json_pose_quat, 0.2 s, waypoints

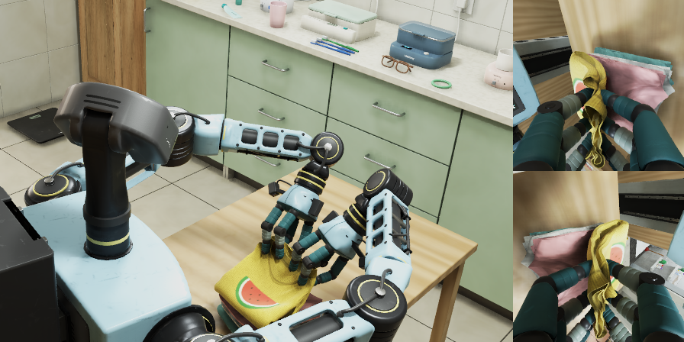R 443 3 932, -61 25 -75, -77 3 64, 2, tips 19 -8 127, 19 10 129, -19 10 129, -19 -6 127. L 447 85 933, -63 -20 -75, 77 -3 -64, 0, tips 16 6 131, 19 -10 132, -19 -10 129, -19 6 127. Base. Camera -321 -799 1766, 54 68 -49, 80 -59 7
{"right": {"position": [0.443, 0.003, 0.932], "rotation": [0.157, 0.621, -0.700, -0.316], "gripper": 0.002, "thumb": [0.019, -0.008, 0.127], "index": [0.019, 0.010, 0.129], "middle": [-0.019, 0.010, 0.129], "ring": [-0.019, -0.006, 0.127]}, "left": {"position": [0.447, 0.085, 0.933], "rotation": [0.169, -0.646, -0.676, 0.310], "gripper": 0.000, "thumb": [0.016, 0.006, 0.131], "index": [0.019, -0.010, 0.132], "middle": [-0.019, -0.010, 0.129], "ring": [-0.019, 0.006, 0.127]}, "base": [0.000, 0.000, 0.000]}

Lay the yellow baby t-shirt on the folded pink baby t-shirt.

{"right": {"position": [0.451, 0.003, 0.918], "rotation": [0.159, 0.621, -0.699, -0.317], "gripper": 0.000, "thumb": [0.018, 0.012, 0.115], "index": [0.019, -0.026, 0.102], "middle": [-0.019, -0.026, 0.102], "ring": [-0.019, 0.025, 0.103]}, "left": {"position": [0.455, 0.085, 0.918], "rotation": [0.174, -0.644, -0.676, 0.314], "thumb": [0.019, -0.025, 0.110], "index": [0.019, 0.035, 0.095], "middle": [-0.019, 0.026, 0.103], "ring": [-0.019, -0.026, 0.102]}}
